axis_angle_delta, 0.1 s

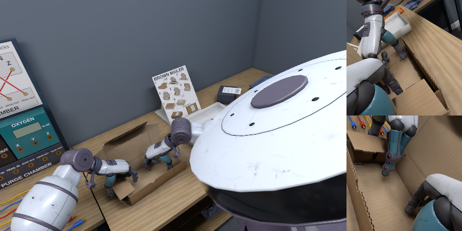R 668 -82 22, 1 0 -100, 73 68 0, 49, tips 22 10 153, 22 105 154, 9 55 93. L 660 93 49, 1 0 -100, -6 100 0, 59, tips 21 -4 153, 22 -112 155, 9 -53 93. Base. Camera 16 202 808, 70 -42 -57, -56 -82 -9

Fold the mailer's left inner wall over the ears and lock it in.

right position: -0.1 -0.2 -2.0; rotation: -0.47 0.88 0.06 0.5; gripper: 6.0; thumb: 0.1 -0.7 0.0; index: 0.1 0.8 0.0; middle: 0.0 0.0 -0.1
left position: 0.3 -1.0 -0.2; rotation: 0.23 0.94 0.25 0.2; gripper: 5.9; thumb: 0.0 0.0 0.0; index: 0.0 0.0 0.0; middle: 0.0 -0.1 -0.1
base: 0.0 0.0 0.0
